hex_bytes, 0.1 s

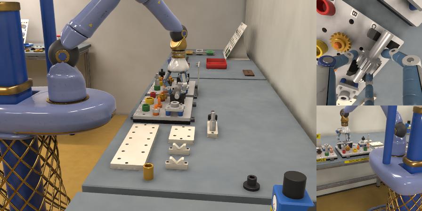R 86 386 1443, 1 100 0, 99 -1 -14, 56, tips 0 -35 146, 33 18 146, -31 18 146. Base. Camera 446, 0 30 95, 100 1 0

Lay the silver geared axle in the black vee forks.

8018067D8800800800924800800800800800800800800800800800800
